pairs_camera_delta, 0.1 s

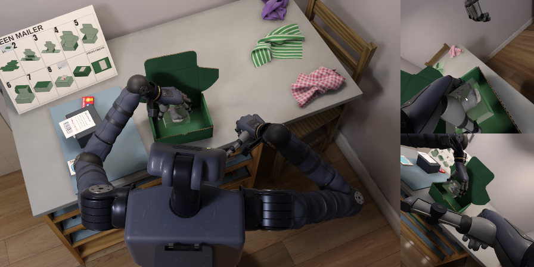R 143 14 1543, -8 42 91, -55 -78 31, 17, tips 122 1 31, 20 37 110, 7 28 98, -5 28 97, -26 40 96. L -94 -71 1659, 2 51 86, -95 27 -14, 96, tips 14 8 124, 21 -106 124, 4 -99 126, -12 -99 122, -28 -106 101. Base. Camera 2307, 0 -52 -86

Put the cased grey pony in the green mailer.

R: position x=+0 y=+0 z=+0 rotation rx=+0.0 ry=-0.1 rz=+0.0 grip=+1 thumb thumb_x=+0 thumb_y=+0 thumb_z=+0 middle middle_x=+0 middle_y=+0 middle_z=+0 ring ring_x=+0 ring_y=+0 ring_z=+0 little little_x=-1 little_y=-1 little_z=-1 | L: position x=+16 y=+8 z=+38 rotation rx=+0.2 ry=+1.6 rz=+2.1 grip=-16 thumb thumb_x=+0 thumb_y=-16 thumb_z=+3 index index_x=+0 index_y=+11 index_z=+3 middle middle_x=+0 middle_y=+7 middle_z=+0 ring ring_x=+0 ring_y=+5 ring_z=+1 little little_x=+0 little_y=+1 little_z=+0 | base forward=+0 left=+0 turn_left=+0.0
